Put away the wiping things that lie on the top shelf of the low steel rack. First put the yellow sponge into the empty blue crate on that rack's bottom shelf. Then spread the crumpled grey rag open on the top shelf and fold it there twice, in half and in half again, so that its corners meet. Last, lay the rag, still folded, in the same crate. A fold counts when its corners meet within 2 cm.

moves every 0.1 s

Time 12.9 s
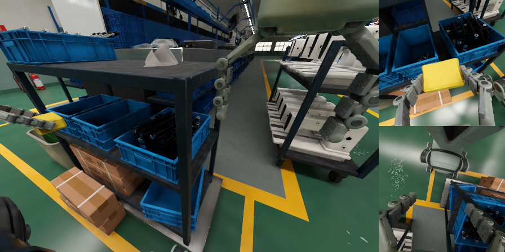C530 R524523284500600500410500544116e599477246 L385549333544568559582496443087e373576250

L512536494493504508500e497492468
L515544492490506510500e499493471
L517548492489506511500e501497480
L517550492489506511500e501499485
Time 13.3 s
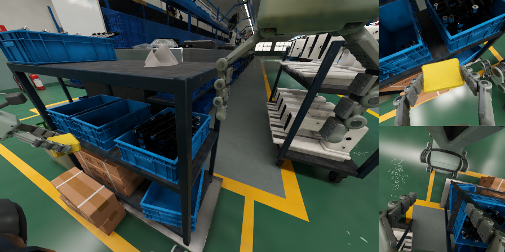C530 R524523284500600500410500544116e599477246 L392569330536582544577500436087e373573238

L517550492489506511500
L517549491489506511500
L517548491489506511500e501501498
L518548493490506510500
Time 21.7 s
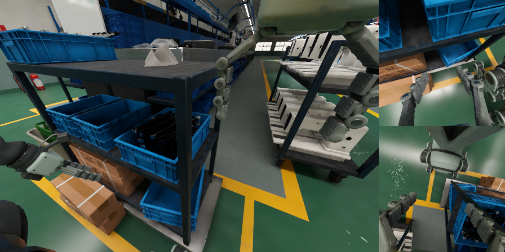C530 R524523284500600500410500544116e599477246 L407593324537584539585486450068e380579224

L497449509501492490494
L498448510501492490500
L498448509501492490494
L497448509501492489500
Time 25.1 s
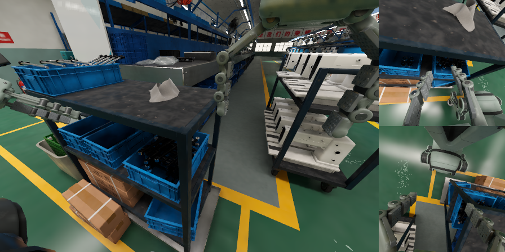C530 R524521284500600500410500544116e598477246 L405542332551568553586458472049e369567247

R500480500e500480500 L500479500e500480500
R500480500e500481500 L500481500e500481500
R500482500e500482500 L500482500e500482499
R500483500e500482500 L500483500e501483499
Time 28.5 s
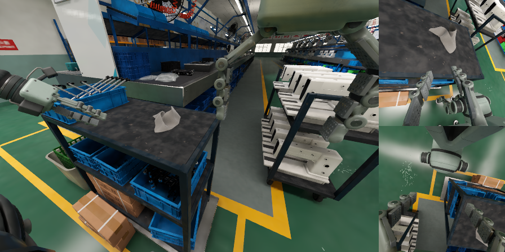C530 R524523284500600500410500544116e599477246 L418550344560569542580447473049e372573262

L521505514495502499500e506502525
L523504514495502499500e507501526
L525503514495502498500e508501526
L528501512495502498500e508500525
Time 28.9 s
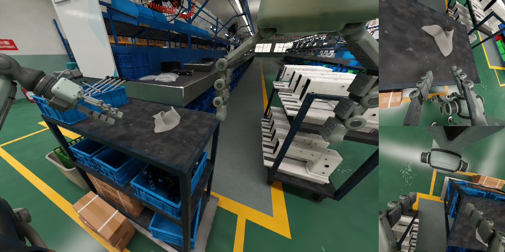C530 R524523284500600500410500544116e599477246 L429552350562571533578443475049e376573274

L531500510495502498500e509499525
L532498509496502499500e509498525
L532497508496501499500e510497525
L532497507495501499500e510495525
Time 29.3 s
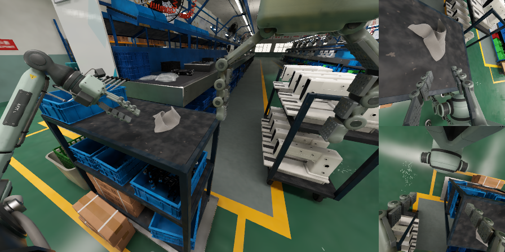C530 R524523284500600500410500544116e599477246 L444551354564572526577441477049e379571286

L532496506496501500500e510493525
L530495505496501501500e510491524
L529495503496500502500e510489523
L527495503496499503500e509488522
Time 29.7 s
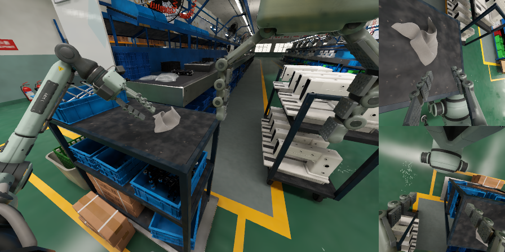C530 R524523284500600500410500544116e599477246 L457550356561577520579442481049e383566296

L525495503496499503500e508487520
L522495502497498503500e508485518
L519495502497497504500e506484516
L516496502497496505500e504481514
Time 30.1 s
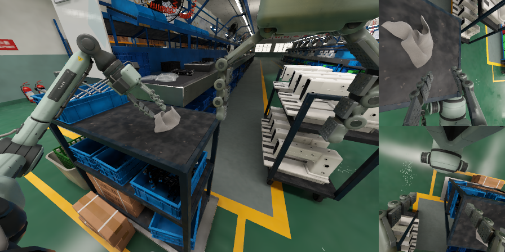C530 R524523284500600500410500544116e599477246 L466547357554582518584447487049e387558305

L514497503498495505500e504482512
L511497503498494504500e504483510
L508497503498493504500e501482507
L505497504499493505500e500479506
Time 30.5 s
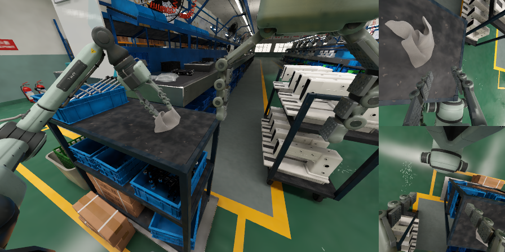C530 R524523284500600500410500544116e599477246 L471547358545587520589454498049e388550310

L502498504499492505500e499479504
L499499504498491505500e499480503
L497499504499492504500e497481500
L496499504499492504500e496484499
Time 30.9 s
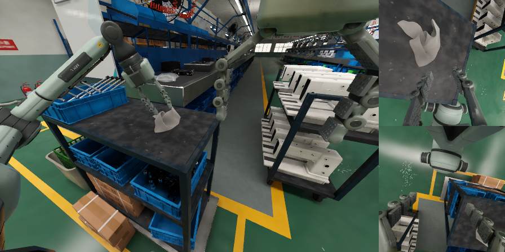C530 R524523284500600500410500544116e599477246 L470546360536590524592461510049e388541312

L494499504499491504500e497484499
L493499505500491504500e496486498
L492499504500491503500e497486498
Re501501500 L492500504499491503500e497488497
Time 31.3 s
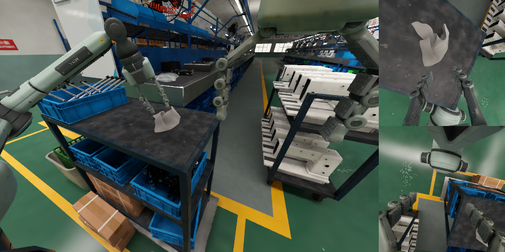C530 R524523284500600500410500544116e599477246 L467546362527593527591467524049e387534311

L491500504499491502500e496489497
Re501499501 L491500504500492502500e496490496
L492500503500493502500e497492496
L492500503500493502500e497493496
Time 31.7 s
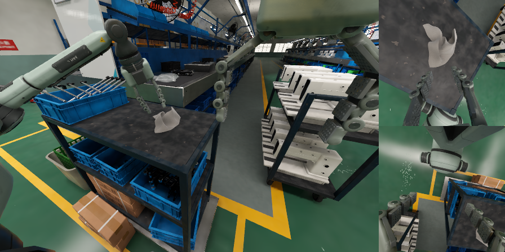C530 R524524284500600500410500544116e599478246 L463546364520593529589470535049e386530310

L492500503500494501500e497494496
L493500503500495501500e499495498
L493501502500495501500e499496498
L495500501500496501500e498495497
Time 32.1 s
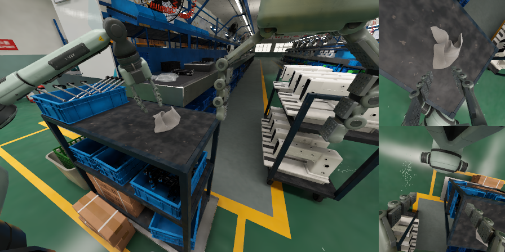C530 R524523284500600500410500544116e599478246 L460546365516594531586471542049e384528308

L496500501500497501500
L496500501500497500500
hold
hold
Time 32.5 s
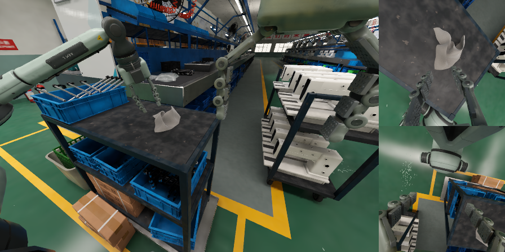C530 R524523284500600500410500544116e599477246 L459546365515594531585472545049e384527308

L500500500
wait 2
L501507502495493501500
L502515503491487502497
L503518504490486502500
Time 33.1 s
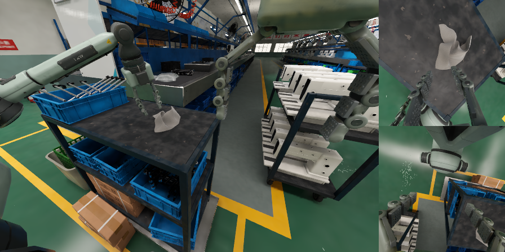C530 R524523284500600500410500544116e599477246 L459550366510597524579478558049e386527310

L502518504490486502500
L502517504490485502500
L502518504490485502500
L502519504490486503500
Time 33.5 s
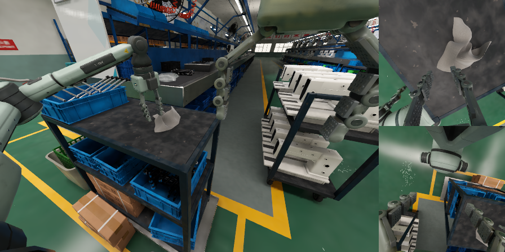C530 R524523284500600500410500544116e599477246 L460558368503600510564491577046e392527316

L502521504491486502500
L502523503493489501500
L500525502495493501500e501503501
L500523501498497501497
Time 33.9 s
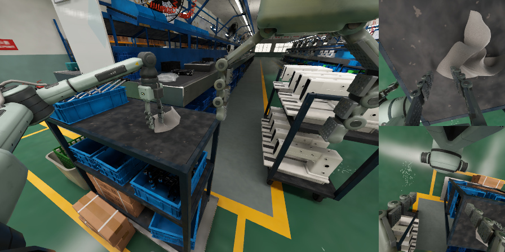C530 R524523284500600500410500544116e599478246 L461569369500600499552501586046e396530319

L500520500500499500500
L500512500
hold
hold
